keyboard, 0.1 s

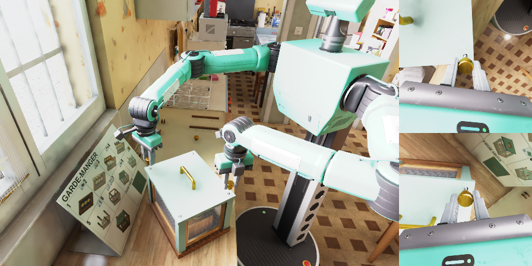R -161 589 690, 1 100 1, -72 0 69, 26. L 124 590 579, -1 100 -1, 96 1 28, 26. Base. Camera 837, 2 56 83, 100 -4 0

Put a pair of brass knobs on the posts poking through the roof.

R> f4 x26 L> f5 x26
